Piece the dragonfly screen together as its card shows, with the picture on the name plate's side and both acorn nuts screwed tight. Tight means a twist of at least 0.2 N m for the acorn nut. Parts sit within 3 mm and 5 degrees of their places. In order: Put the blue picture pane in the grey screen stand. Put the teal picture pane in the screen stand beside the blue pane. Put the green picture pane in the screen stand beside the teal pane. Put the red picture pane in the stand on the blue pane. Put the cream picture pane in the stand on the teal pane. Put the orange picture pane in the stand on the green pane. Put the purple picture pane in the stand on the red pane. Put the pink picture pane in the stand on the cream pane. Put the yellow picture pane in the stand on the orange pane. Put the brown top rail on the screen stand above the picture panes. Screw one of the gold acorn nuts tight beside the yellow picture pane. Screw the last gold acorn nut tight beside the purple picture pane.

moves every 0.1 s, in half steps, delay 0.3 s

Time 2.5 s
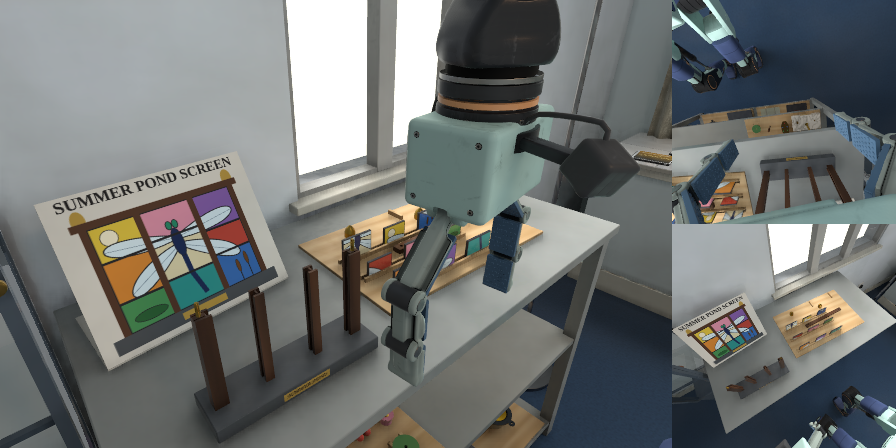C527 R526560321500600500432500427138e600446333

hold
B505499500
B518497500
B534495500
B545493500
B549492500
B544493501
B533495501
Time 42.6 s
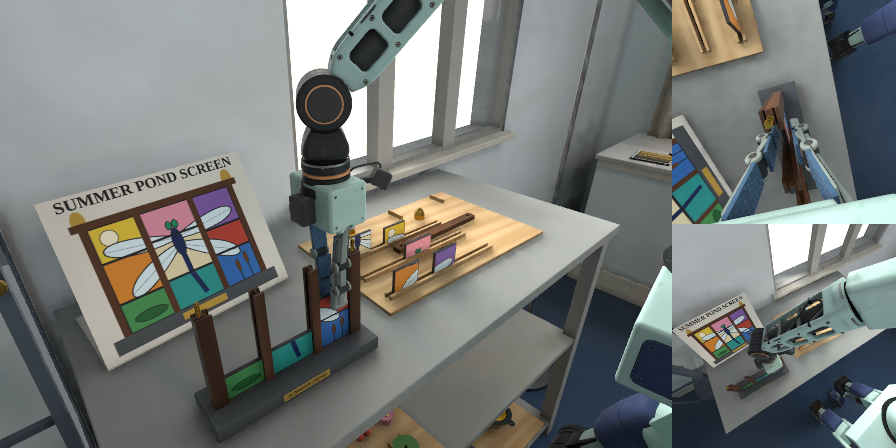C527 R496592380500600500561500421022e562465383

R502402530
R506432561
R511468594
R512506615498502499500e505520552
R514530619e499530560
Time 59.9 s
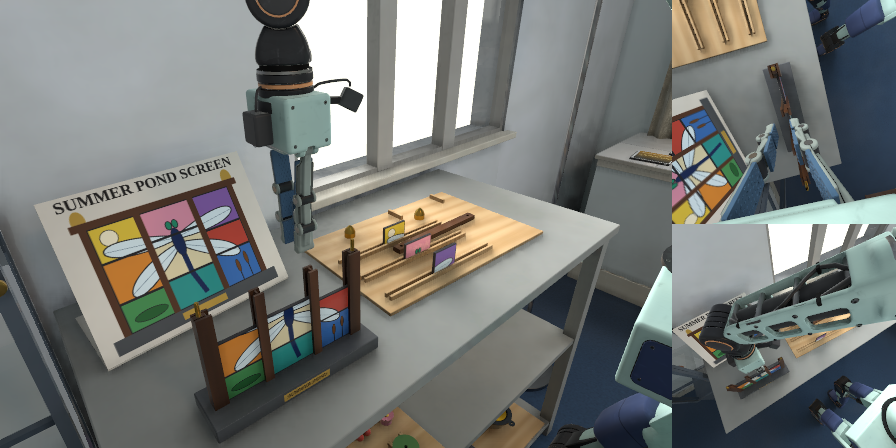C527 R488564377499600499561500421022e569458378

R590536580500502497500
R586544575
R583556572
R582564571
R577566567
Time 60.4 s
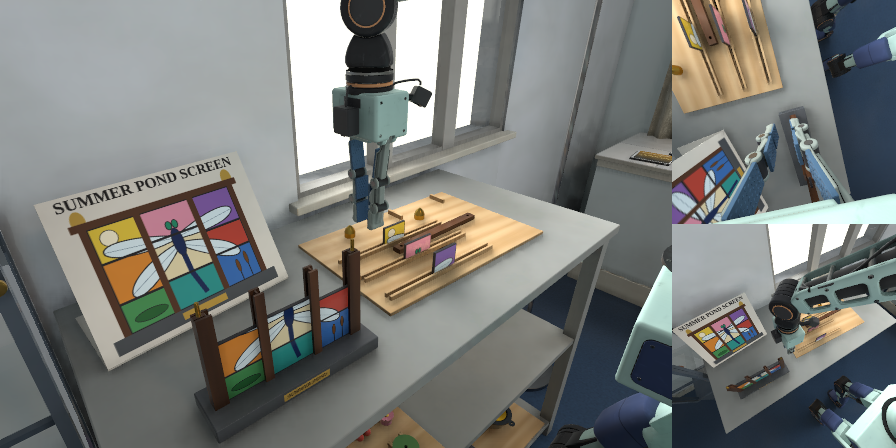C527 R513570399499600499560500420022e585452382

R579568568
R574566565503502500500
R569562561
R554548547
R537532531
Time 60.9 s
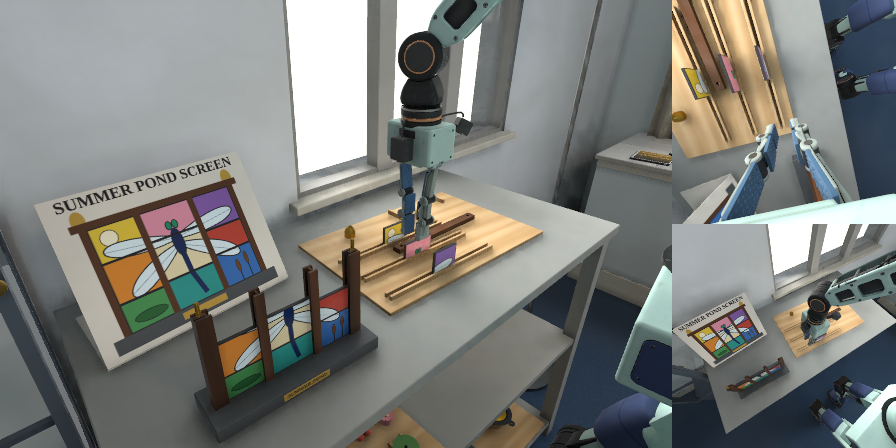C527 R535587419500600499560499420022e591455392

R517514513
R505504504
hold
R500500500500500500500
hold
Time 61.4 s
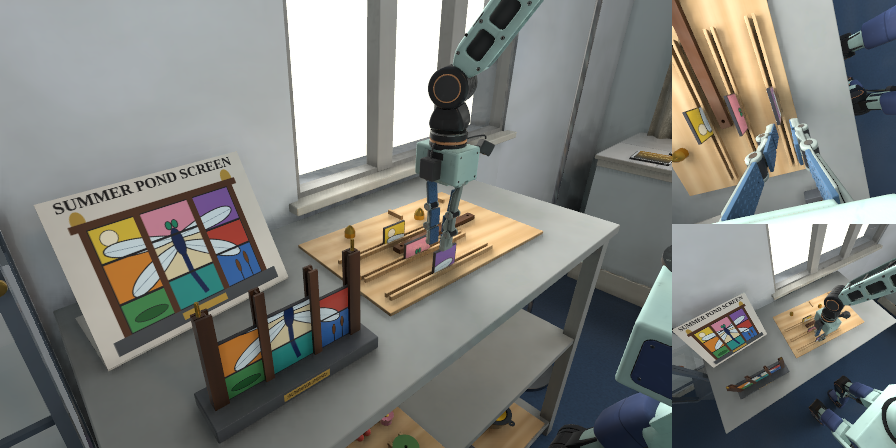C527 R548598430500600500559500420022e594460400

hold
R512504517
R525512532
R525526532
R515536519
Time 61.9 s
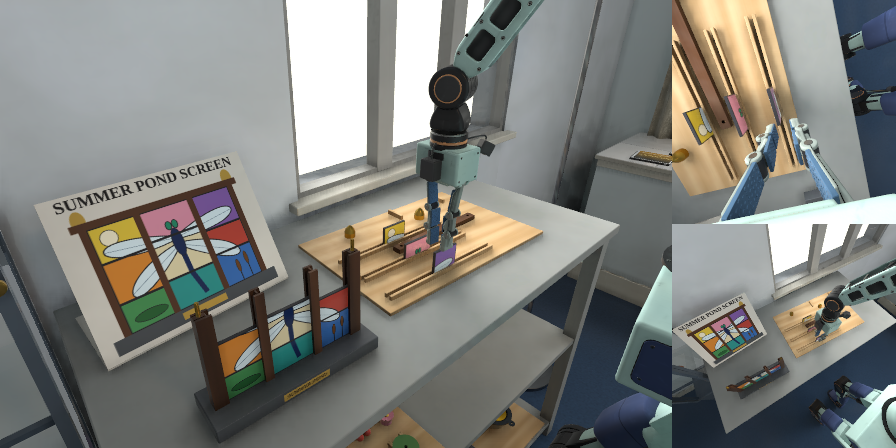C527 R548598430500600500559500420022e594460400

R505540509
R503536502500500500478
R500522500
hold
hold
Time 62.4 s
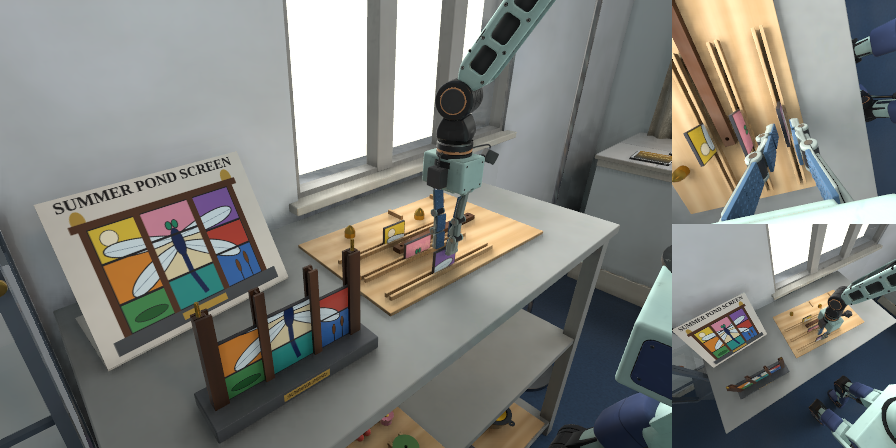C527 R552605436500600500559500420022e594465406

hold
hold
R500496500
R500476500
R500452500
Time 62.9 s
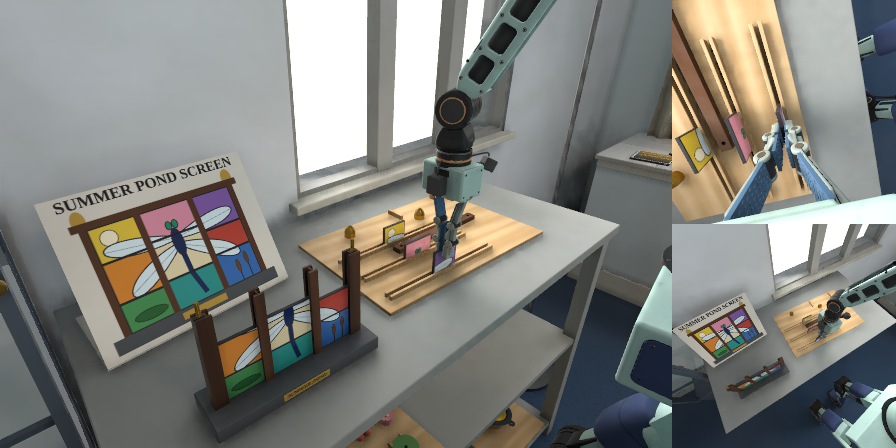C527 R552608436500600499559500420005e593466408

R493418492
R484396485
R463400463
R443414446500498500500
R430424433
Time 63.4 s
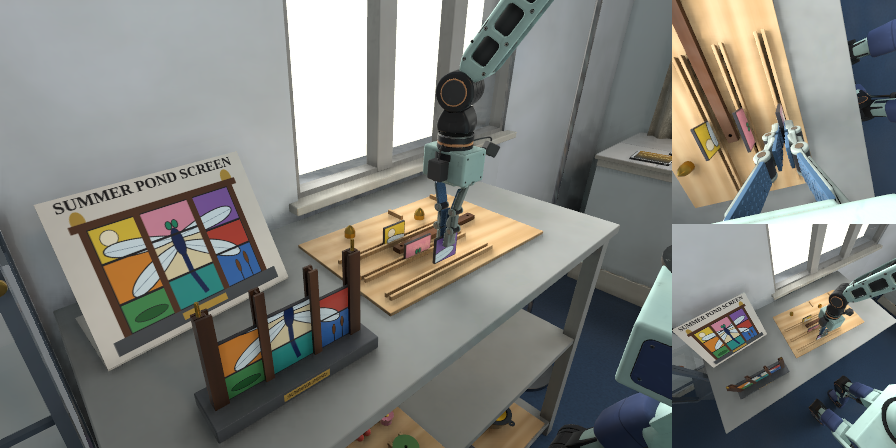C527 R552598436500600500559500420004e597461402

R424428428
R424432428
R425434427
R424438426
R419444422
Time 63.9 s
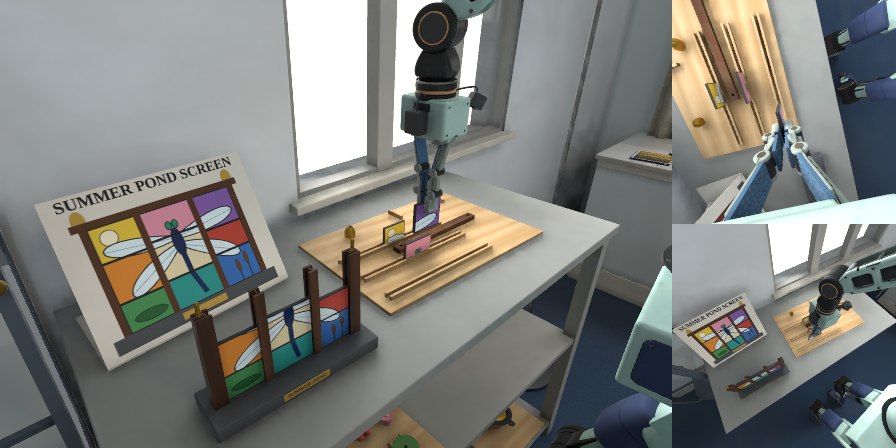C527 R537574421500600501560501420004e596450384

R416460419497498500500e470506497
R414474415e459512507
R414490418e448518508
R419500422500498500500e444522507
R438506439
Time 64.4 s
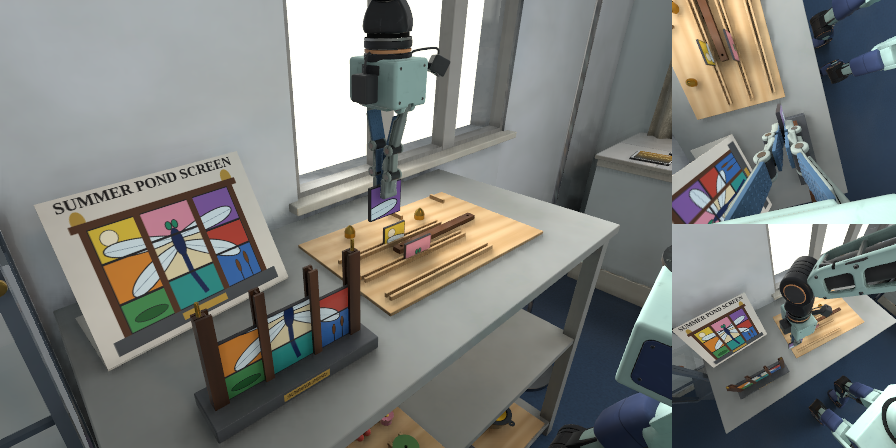C527 R515558399500600500561500420004e590449377

R459506458
R480502480
hold
hold
hold
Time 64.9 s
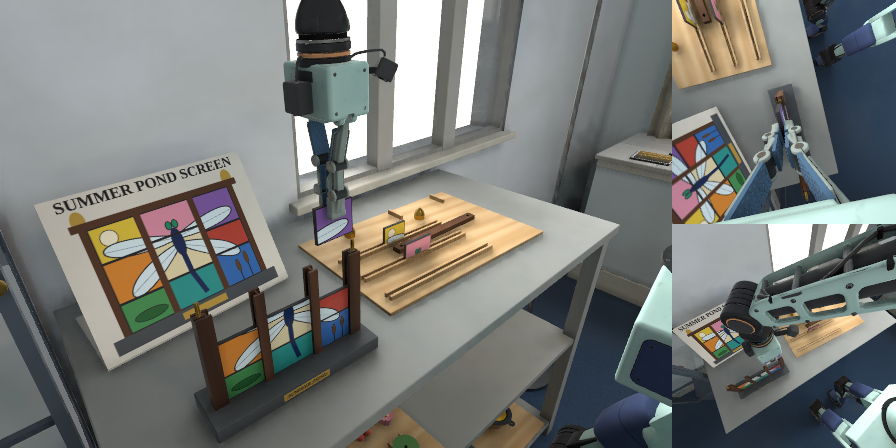C527 R497558381501600500561500421004e577454378

R499516502
R499530502
R500532500
R502526501
R500524500
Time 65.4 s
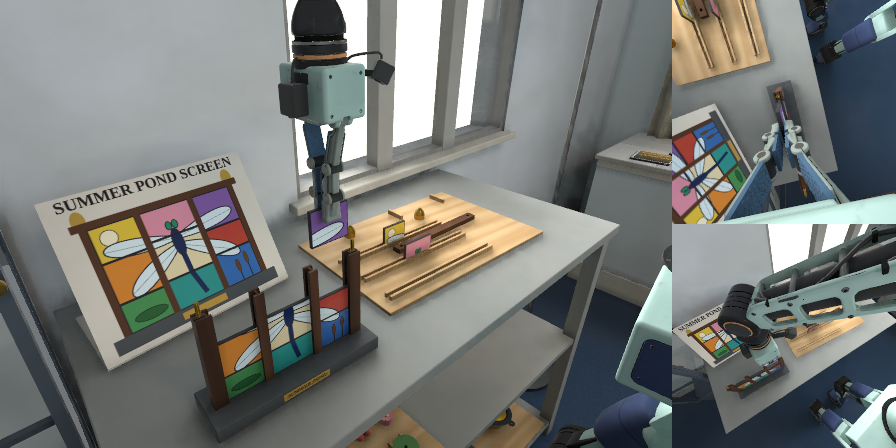C527 R496559380500600500561500421004e576454379

R500524500
R501536498
R501548498
R500554500
R500550500
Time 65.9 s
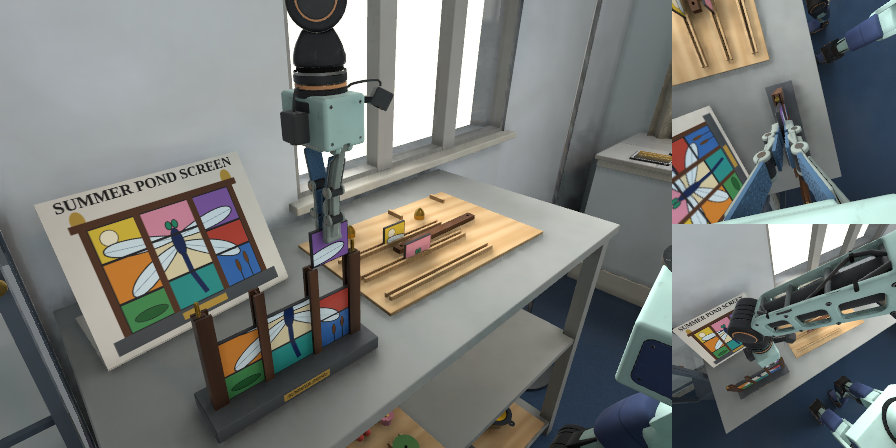C527 R496566381500600500561500421004e574456380

R500536500
R500522500
hold
hold
hold
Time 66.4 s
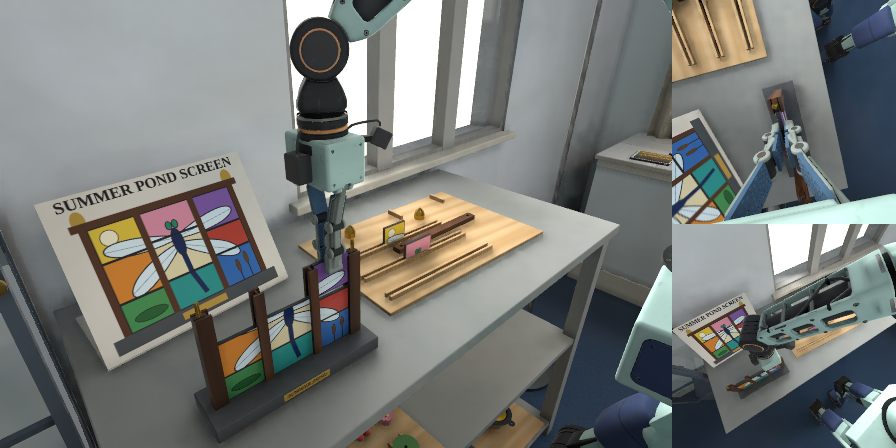C527 R496579380500600500561500421004e569460383

R500502500
R500504500
R500506500
R500500500
hold
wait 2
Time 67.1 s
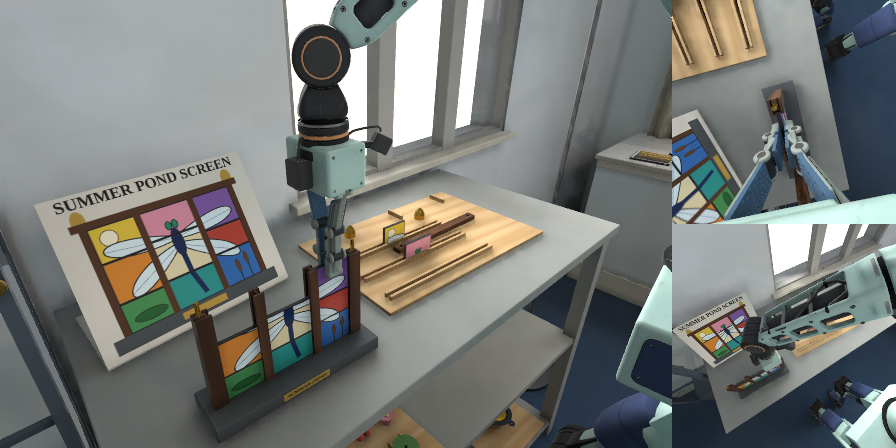C527 R496580380500600500561500421004e568461383

hold
hold
R500500500500500500516
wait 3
R500492500
R500472500
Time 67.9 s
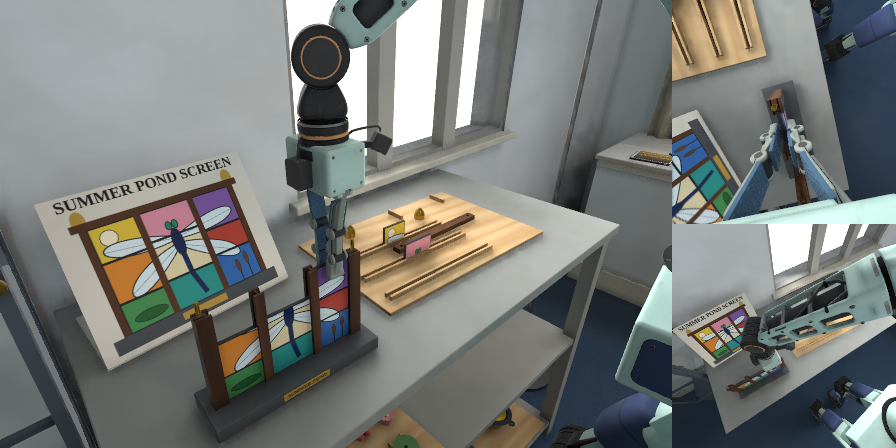C527 R496580380500600500561500421017e568461383

R504448505
R509426517
R523428538
R543460569
R559500591500502500500
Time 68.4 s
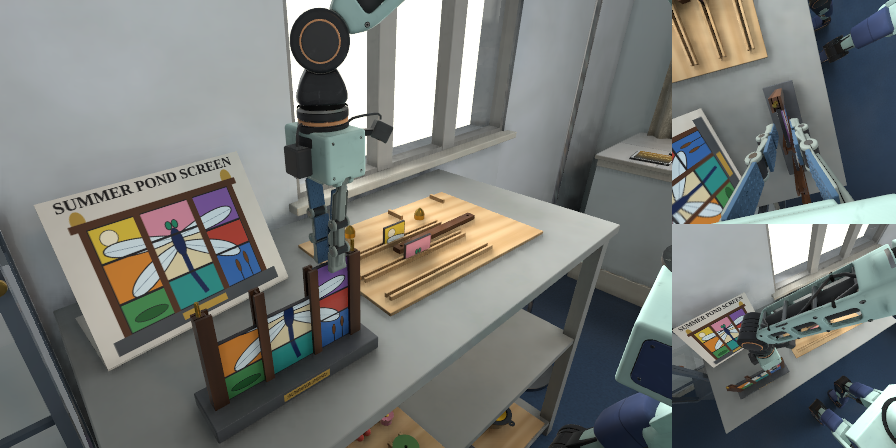C527 R496574381500600500561500421022e571458382

R561526598
R559538594
R557548590
R557556587
R557560587
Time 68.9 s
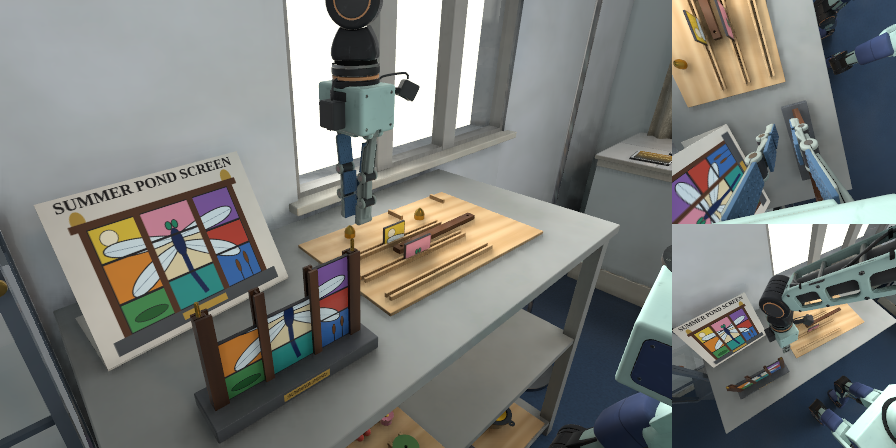C527 R508567400499600500561500421022e583454384

R553562584501502498500
R553562582
R555564583
R552558580
R543550569
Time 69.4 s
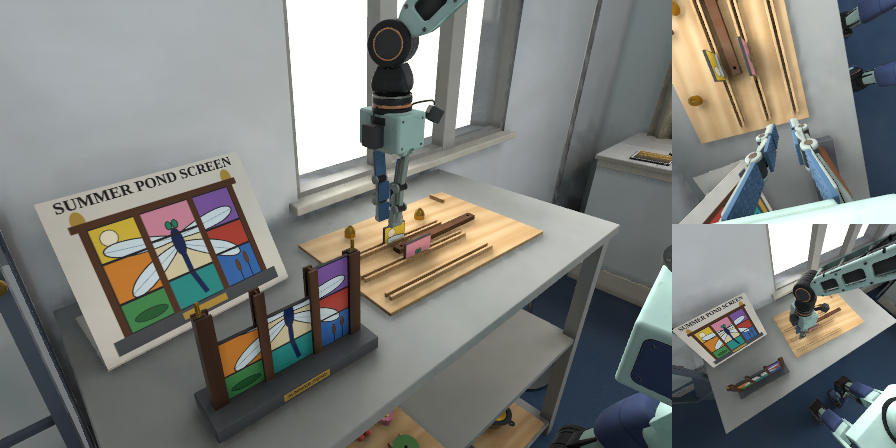C527 R523582424500600500560500420022e587459396

R534538551e516526535
R521524532502502501500
R509510515
hold
hold
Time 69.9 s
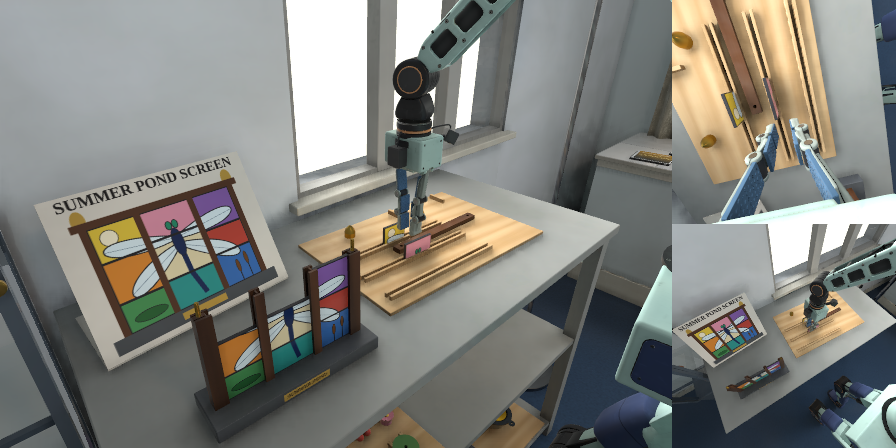C527 R535597443500600500560500420022e590468409

hold
R513510515
R527522531
R527534531
R515542519
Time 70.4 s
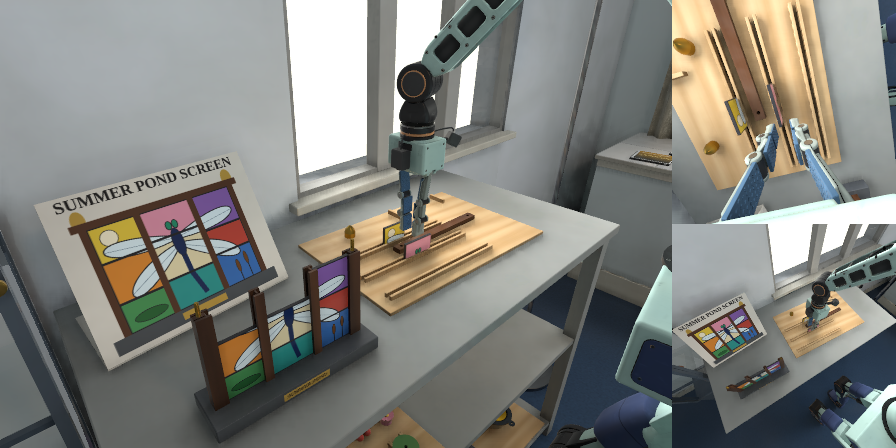C527 R537598445500600500559500420022e591469410

R507544508
R500538503500500500478
R500522500
hold
hold
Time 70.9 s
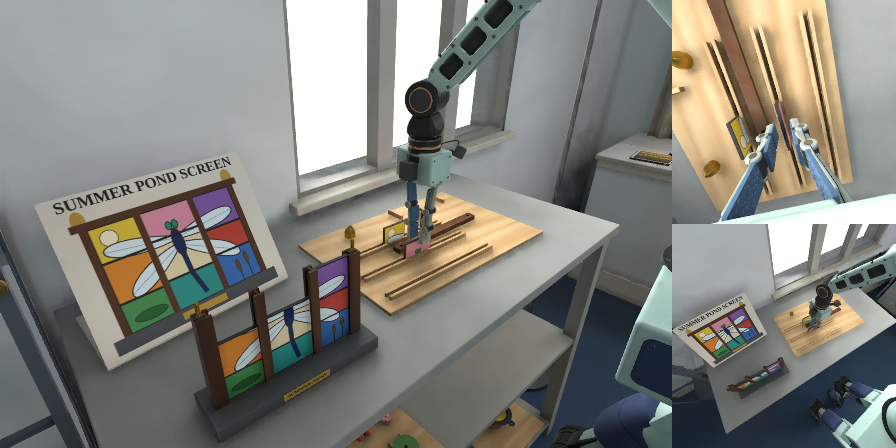C527 R541607451500600500559500420022e591475415

hold
hold
R500496500
R500478500
R498452499
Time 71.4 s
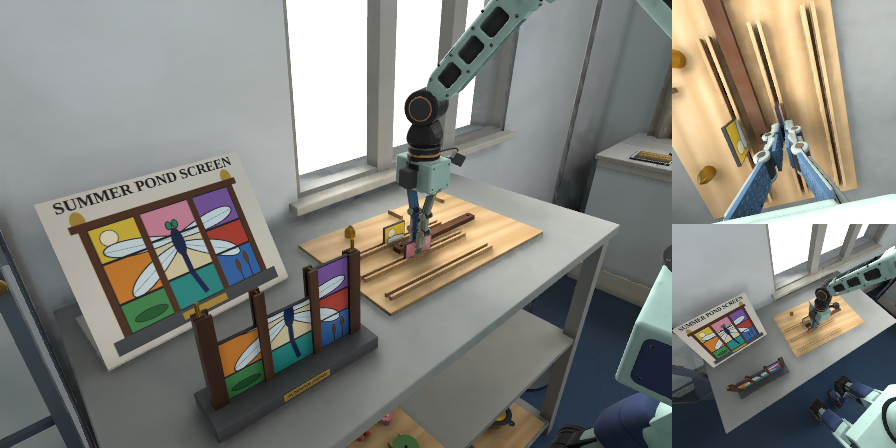C527 R541610451500600500559500420005e591477416

R495422494
R488402483
R471402462
R455412440
R443424423
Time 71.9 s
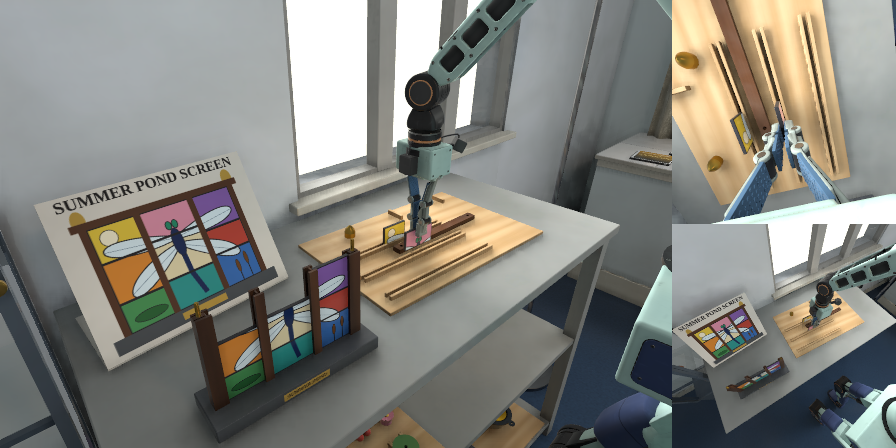C527 R541600450499600500559501420004e593471412

R440432418500498500500
R438436417
R435434417
R437438418
R438444417
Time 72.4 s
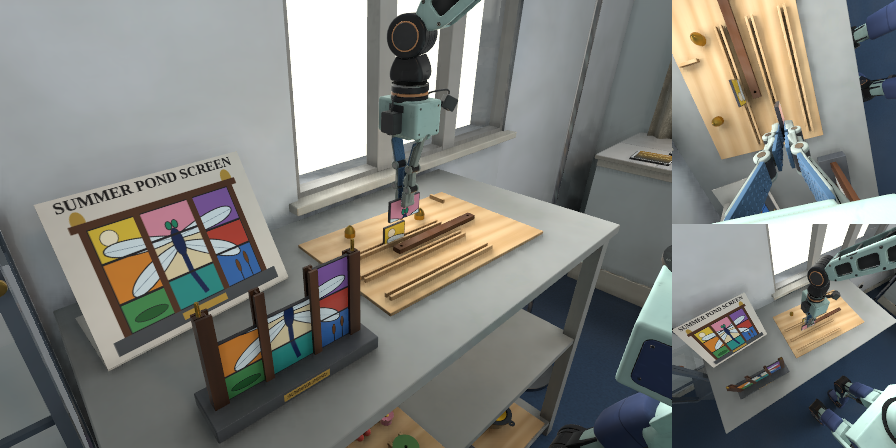C527 R529577434500600501560501420004e592458397

R435454411
R431466409498498499500
R427480405
R426492402e456512491
R428500404e452518493
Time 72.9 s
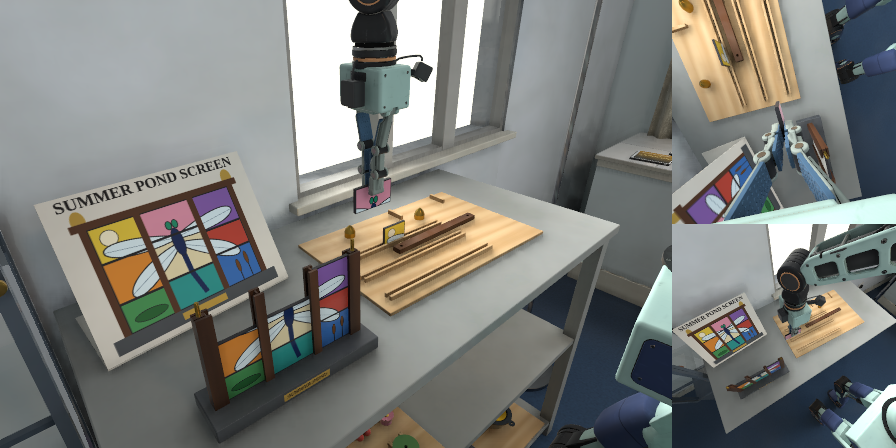C527 R512561411500600501560501420004e587453385

R428504404
R431506406
R435506411
R450504434
R469502456499498502500
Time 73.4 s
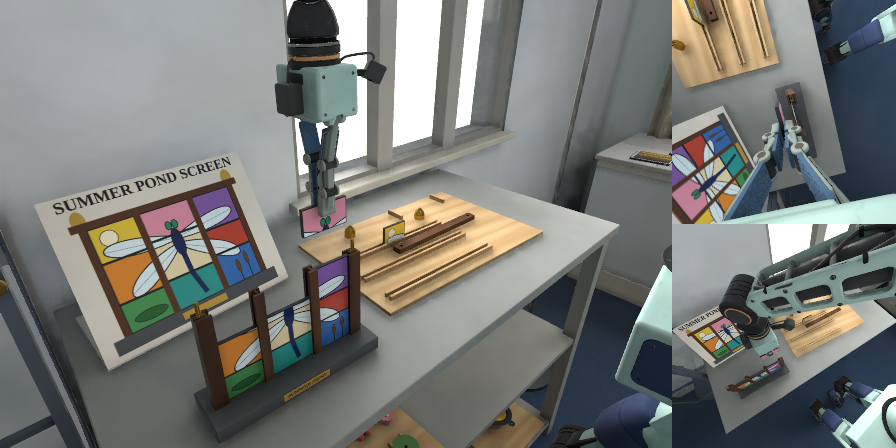C527 R493559384501600500561500421004e574457381

R486500479
hold
R500500500
hold
R500502500
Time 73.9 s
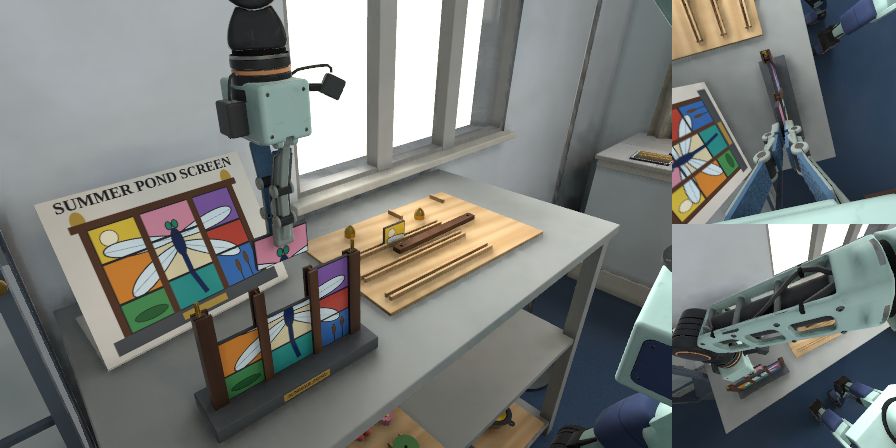C527 R481560368500600500561500421004e563461377

R500518500
R500534500
R500536500
R500528500502500501500
R501528498
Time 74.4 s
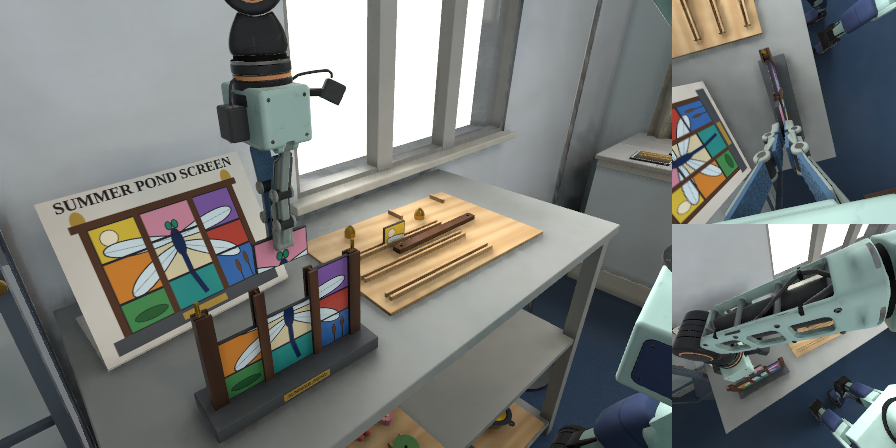C527 R481562368500600500561500421004e563461377

R501532498
R500544500
R501554498
R501544498
R501526498
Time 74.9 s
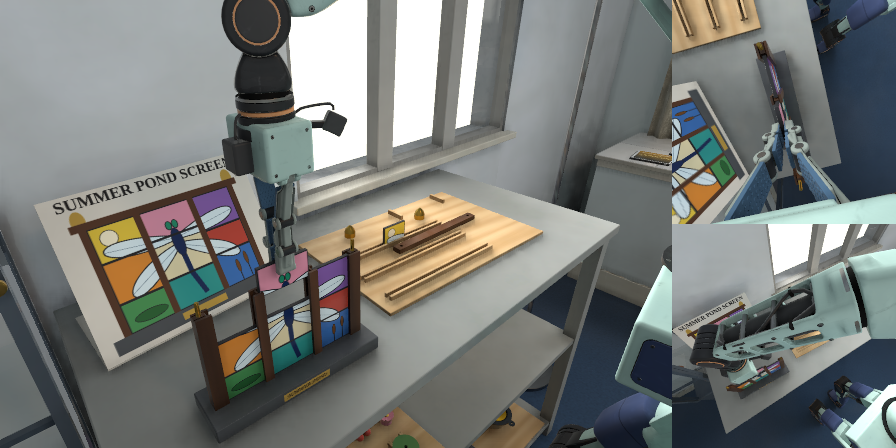C527 R481571368499600501561501421004e560464378

R501510498
hold
R501502498
hold
R501502498498500499516
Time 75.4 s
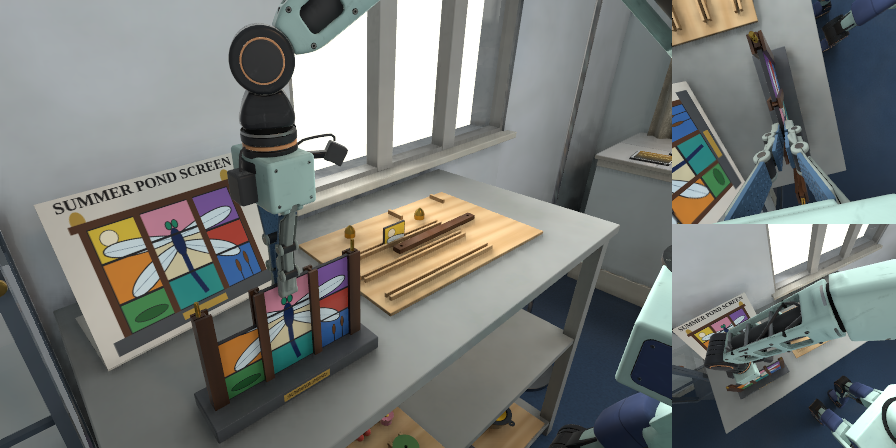C527 R481579368499600500561501421004e557467379

hold
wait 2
R500496500
R500476500
R502450504
R512432524
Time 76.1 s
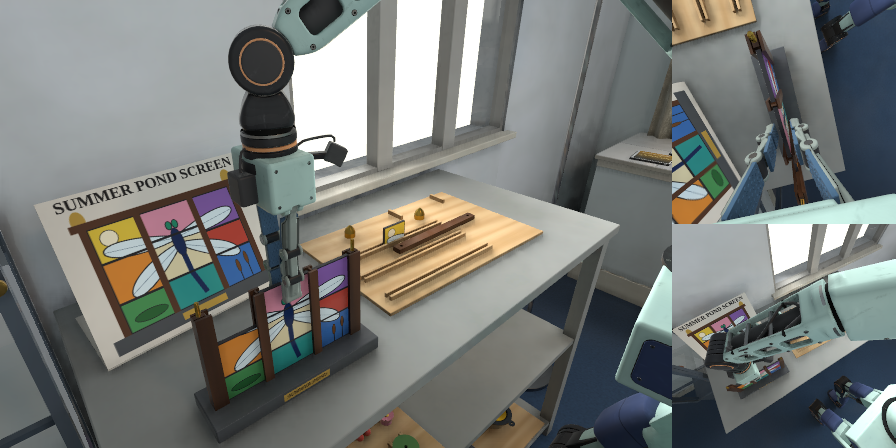C527 R481579368500600500561500421022e557467380

R524432551
R539456583
R550486605e549486535
R556504617e547492541
R557510615501502498500e542496537
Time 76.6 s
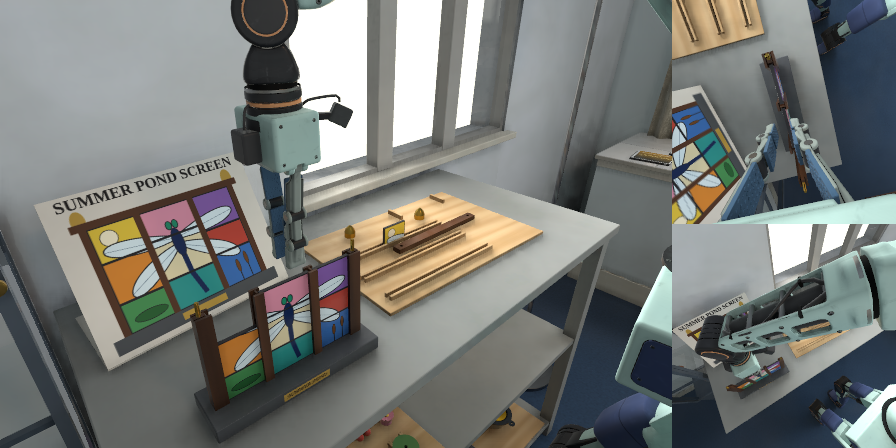C527 R484567374500600500561500421022e564462379

R555516611
R554526613
R554540610
R554550607500502500500
R552556606
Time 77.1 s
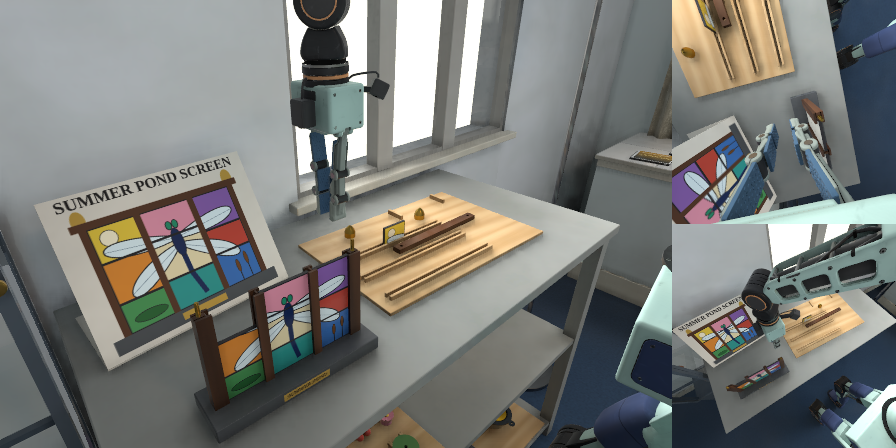C527 R498566404500600500561500421022e576459389

R550562602
R550566599
R548564598
R548562595
R543558589
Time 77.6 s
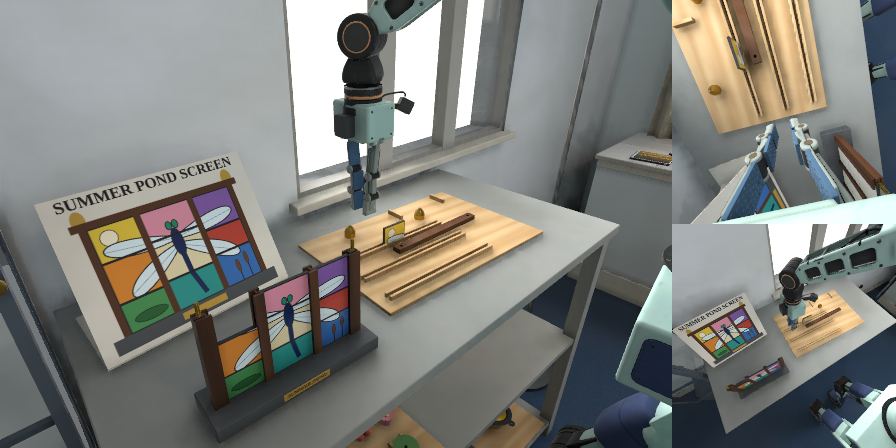C527 R512580433500600499560500420022e581466403

R533546569
R523530546
R513514523
hold
hold
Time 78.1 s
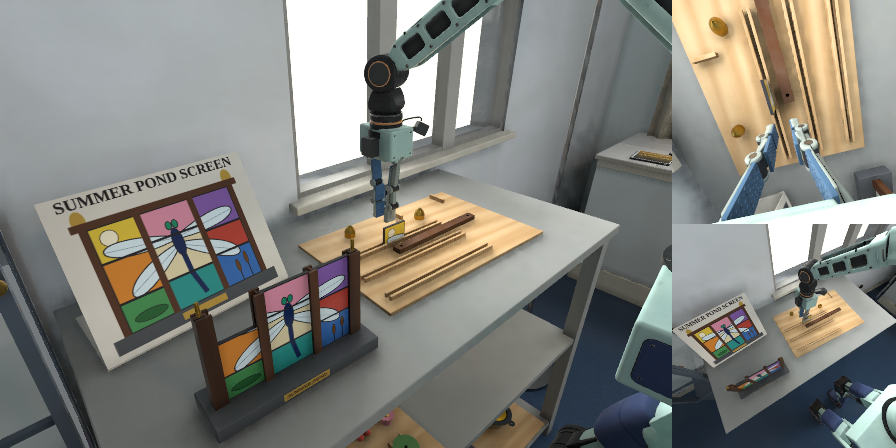C527 R524596457500600499560499420022e585479416

hold
hold
hold
R512508517500502500500
R525520532
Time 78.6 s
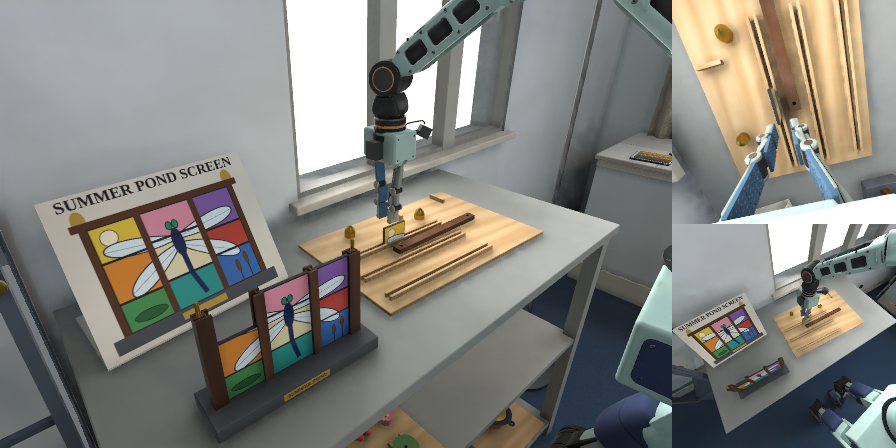C527 R526598460500600500560500420022e585480417

R525534532
R515542519
R507542508
R503538502500500500478e500522513
R500522500e501514508
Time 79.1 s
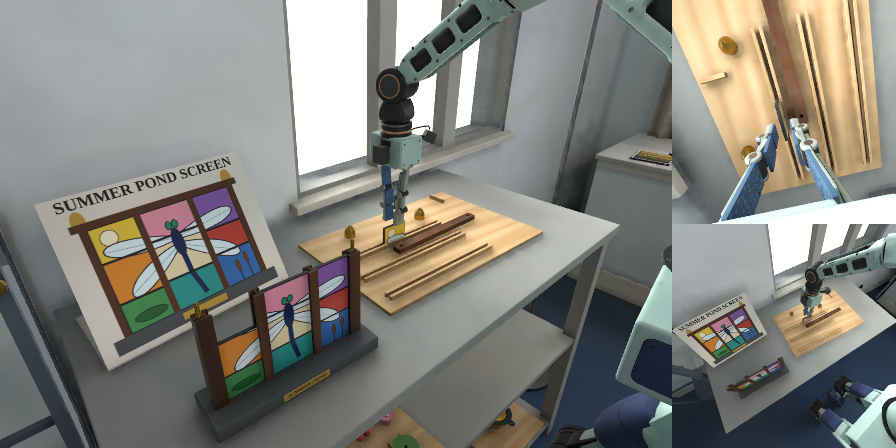C527 R530603465500600500559500419022e586483420

Re500504503
hold
hold
hold
R500496500
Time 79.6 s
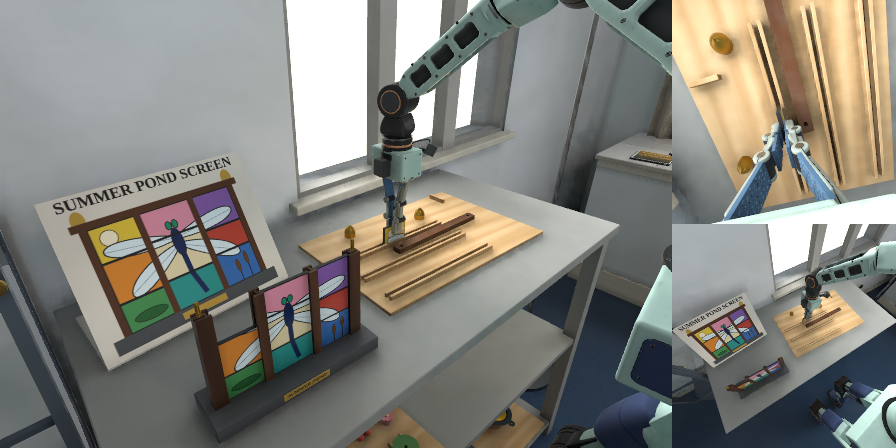C527 R530609466500600500559500419005e586488423

R500476500
R498448499
R493416489
R484398475
R466404446
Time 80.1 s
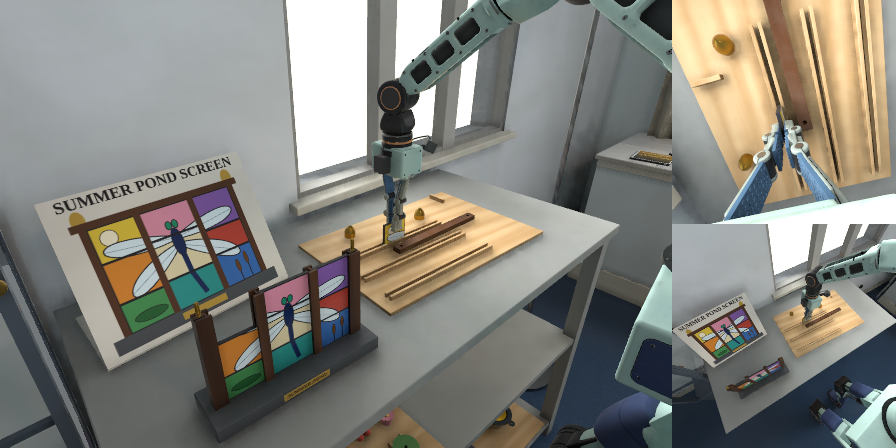C527 R530606466500600500559500419004e586487422

R451424416
R442442402501498498500
R439446399
R439450399
R439450399497500500500e481476460
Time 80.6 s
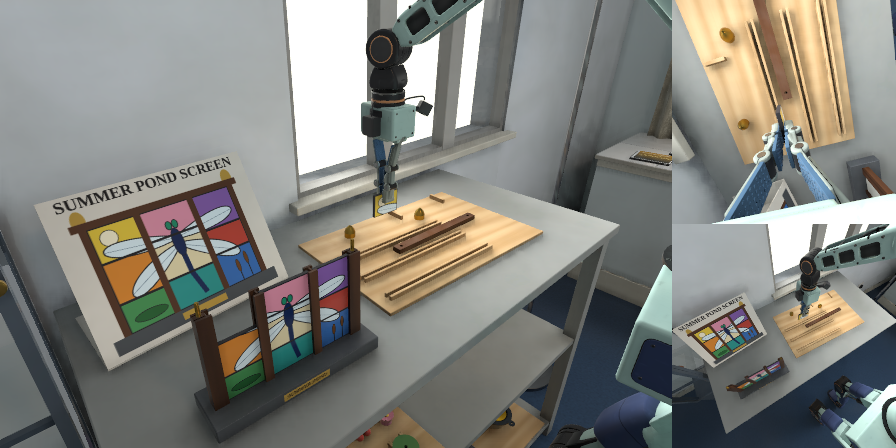C527 R522583452500600501559501420004e587472412

R440450398
R440448398
R437450398
R437454398
R438462397500498500500
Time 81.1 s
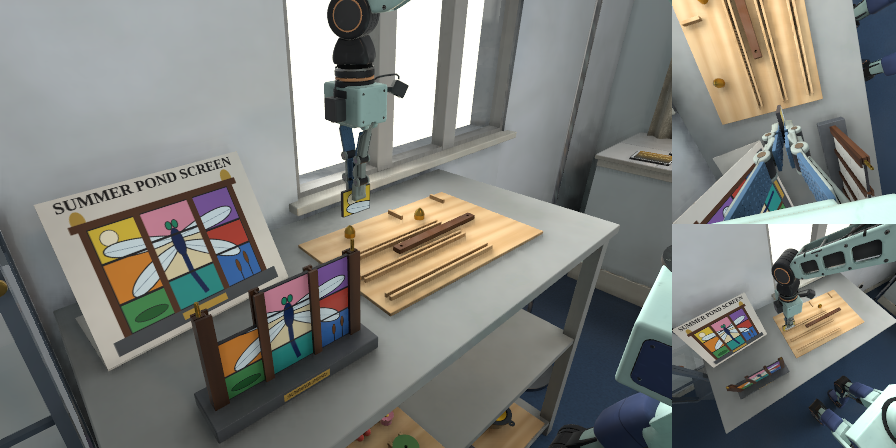C527 R506569424500600501560501420004e581463398

R436470393
R433482390
R436494393
R434500393
R435502391499498502500
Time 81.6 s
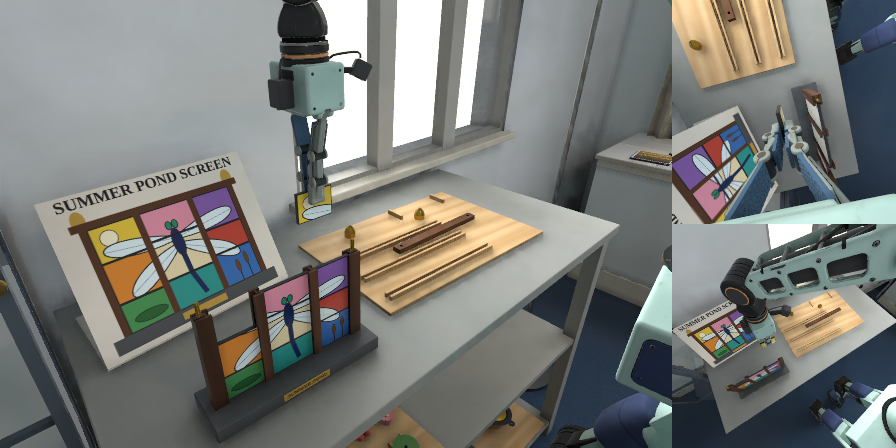C527 R489558395500600501561501421004e572460386

R436506393e442532470
R440506401e443534469
R453504423
R469502448
R487500475
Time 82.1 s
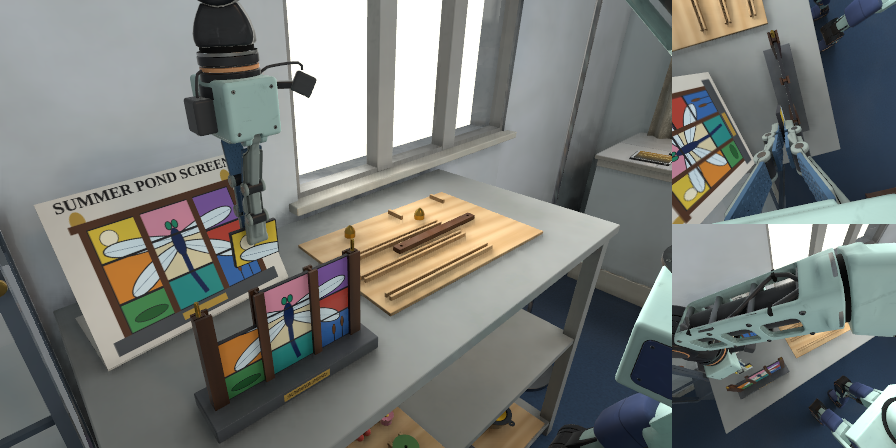C527 R471559366500600501561500421004e557466377

hold
R500500500
hold
R500504500
R499518502
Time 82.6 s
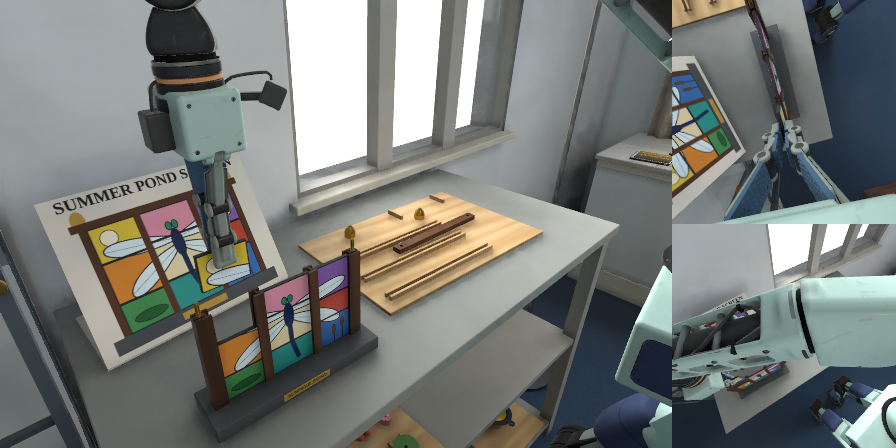C527 R466559356500600500561501421004e550470372

R499532502
R500536500
R500530500
R500530500500500500500
R500536500
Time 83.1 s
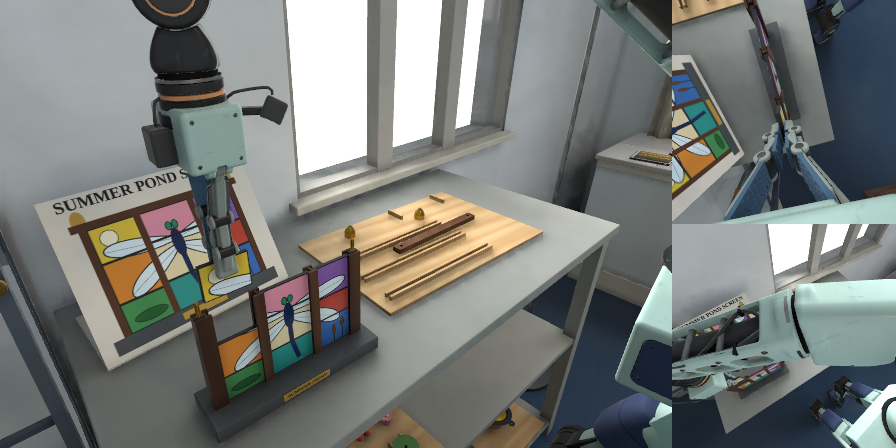C527 R466564356500600500561500421004e549471372

R500550500
R500556500
R501548498
R501528498
R501512498
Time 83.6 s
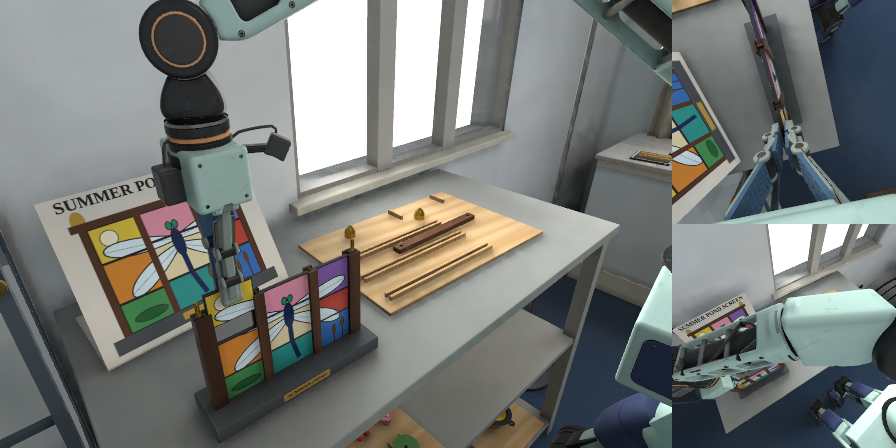C527 R466575357500600500561500421004e547474373

hold
hold
R501502498501500498530
hold
hold
